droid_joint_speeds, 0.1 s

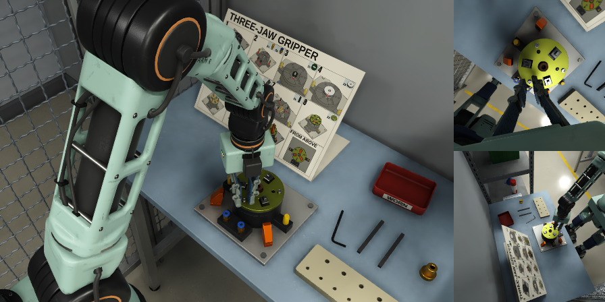R joints 13 20 19 125 -11 37 -41, 412 28 107, 0 0 -100, 83 -56 0, 16. Torso joints 404. Base. Camera -28 -317 867, 50 45 -74, 67 -74 1

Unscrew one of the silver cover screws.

[-0.42, -0.03, -0.47, -0.01, 0.26, -0.01, 1.86, 0.88, 0.000, 0.000, 0.000, 0.00]
